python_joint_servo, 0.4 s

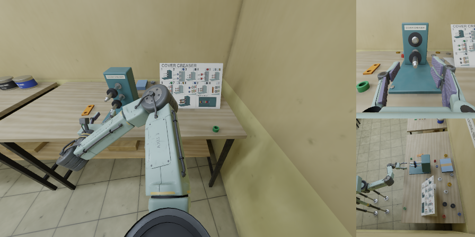R joints 10 110 -112 118 20 -110 -59, 777 248 116, 98 -19 1, -19 -98 -1, 74. Torso joints 602. Base. Head -12 40. Camera 239 -17 491, 75 -15 -64, -20 -98 0
arm.servo_j([0.171, 1.918, -1.958, 2.063, 0.344, -1.926, -1.038])
arm.gripper.move(0.074)
torso.move(0.602)
base.move(0.000, 0.000, 0.000)
head.move(-0.202, 0.700)

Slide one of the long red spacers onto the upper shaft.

arm.servo_j([0.170, 1.912, -1.960, 2.063, 0.340, -1.928, -1.038])
torso.move(0.616)
